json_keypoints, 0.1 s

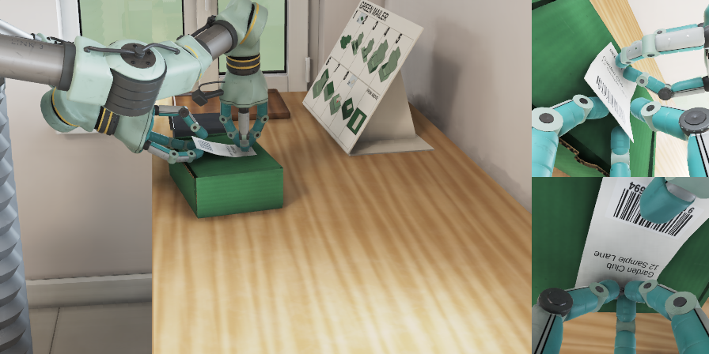R 632 -4 871, 6 21 -98, 27 94 21, 6, tips 0 -10 146, 8 9 148, -5 10 148. L 539 -8 878, 93 -12 -34, 34 -4 94, 23, tips 0 19 147, 17 -10 146, -17 -10 146. Base. Camera 237 -1470 1355, 27 90 -34, 96 -29 0
{"right": {"points": [624.6, -28.1, 988.5, 628.5, -15.7, 868.5, 635.5, 8.7, 874.1], "thumb": [0.0, -10.0, 145.8], "index": [8.2, 8.6, 147.6], "middle": [-5.5, 9.7, 147.8]}, "left": {"points": [427.2, 5.9, 918.9, 546.3, -9.2, 897.7, 531.7, -7.5, 857.6], "thumb": [0.0, 19.1, 146.6], "index": [17.3, -9.6, 146.1], "middle": [-16.6, -9.7, 146.4]}, "base": [0.0, 0.0, 0.000]}

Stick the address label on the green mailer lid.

{"right": {"points": [624.3, -29.6, 984.4, 627.4, -18.4, 864.1, 635.1, 8.1, 870.1], "thumb": [0.0, -16.0, 149.8], "index": [5.9, 7.7, 146.6], "middle": [-3.8, 8.7, 146.7]}, "left": {"points": [418.6, 5.3, 918.6, 537.7, -9.8, 897.3, 523.1, -8.1, 857.2], "thumb": [0.0, 18.3, 146.2], "index": [17.1, -9.6, 146.1], "middle": [-17.3, -10.0, 146.6]}, "base": [0.0, -0.1, 0.000]}
